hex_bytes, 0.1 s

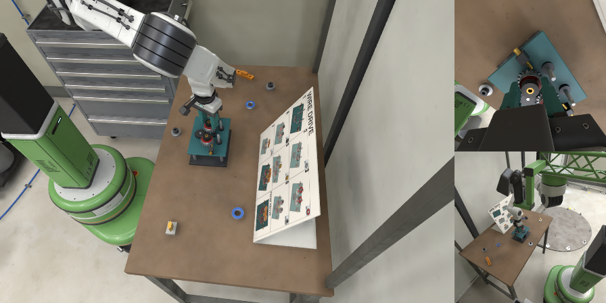R -110 821 683, 0 100 0, 82 0 -57, 37. Base. Camera 935, -5 83 56, 100 6 0

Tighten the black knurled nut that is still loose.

8008008008028017EEC8E800800800
